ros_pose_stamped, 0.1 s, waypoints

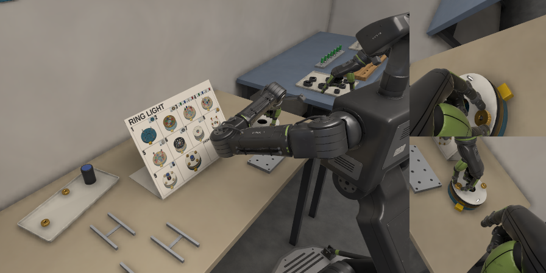R 328 -230 1040, 0 2 -100, 71 71 1, 72, tips 15 -12 123, 15 105 124, 7 44 75, -10 40 67, -21 39 59. L 450 -5 908, 1 0 -100, -75 66 -1, 9, tips 12 -30 125, 21 -63 125, 7 -44 71, -10 -40 65, -22 -40 58. Base. Camera -372 857 1614, 71 -44 -55, -54 -84 -2
right_pose: {position: {x: 0.3281, y: -0.2305, z: 1.0401}, orientation: {x: -0.383, y: -0.924, z: -0.007, w: 0.004}}
right_gripper: {position: 0.0716}
right_thumb: {thumb_x: 0.0153, thumb_y: -0.0120, thumb_z: 0.1230}
right_index: {index_x: 0.0149, index_y: 0.1054, index_z: 0.1236}
right_middle: {middle_x: 0.0066, middle_y: 0.0437, middle_z: 0.0749}
right_ring: {ring_x: -0.0103, ring_y: 0.0399, ring_z: 0.0665}
right_little: {little_x: -0.0211, little_y: 0.0387, little_z: 0.0593}
left_pose: {position: {x: 0.4502, y: -0.0050, z: 0.9078}, orientation: {x: -0.414, y: 0.910, z: -0.002, w: 0.002}}
left_gripper: {position: 0.0088}
left_thumb: {thumb_x: 0.0125, thumb_y: -0.0299, thumb_z: 0.1249}
left_index: {index_x: 0.0207, index_y: -0.0630, index_z: 0.1248}
left_middle: {middle_x: 0.0065, middle_y: -0.0443, middle_z: 0.0709}
left_ring: {ring_x: -0.0101, ring_y: -0.0405, ring_z: 0.0646}
left_little: {little_x: -0.0217, little_y: -0.0395, little_z: 0.0583}
base: {forward: 0.0000, left: 0.0000, turn_left: 0.000}

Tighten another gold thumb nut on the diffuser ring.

right_pose: {position: {x: 0.3284, y: -0.2300, z: 1.0401}, orientation: {x: -0.387, y: -0.922, z: -0.005, w: 0.002}}
right_gripper: {position: 0.0717}
right_thumb: {thumb_x: 0.0158, thumb_y: -0.0121, thumb_z: 0.1229}
right_index: {index_x: 0.0147, index_y: 0.1057, index_z: 0.1242}
right_middle: {middle_x: 0.0066, middle_y: 0.0437, middle_z: 0.0748}
right_ring: {ring_x: -0.0104, ring_y: 0.0399, ring_z: 0.0665}
right_little: {little_x: -0.0209, little_y: 0.0387, little_z: 0.0593}
left_pose: {position: {x: 0.4505, y: -0.0051, z: 0.9074}, orientation: {x: -0.413, y: 0.911, z: -0.003, w: 0.002}}
left_gripper: {position: 0.0000}
left_thumb: {thumb_x: 0.0065, thumb_y: -0.0319, thumb_z: 0.1239}
left_index: {index_x: 0.0237, index_y: -0.0620, index_z: 0.1248}
left_middle: {middle_x: 0.0065, middle_y: -0.0444, middle_z: 0.0707}
left_ring: {ring_x: -0.0101, ring_y: -0.0405, ring_z: 0.0638}
left_little: {little_x: -0.0212, little_y: -0.0396, little_z: 0.0571}
base: {forward: -0.0001, left: 0.0002, turn_left: 0.000}
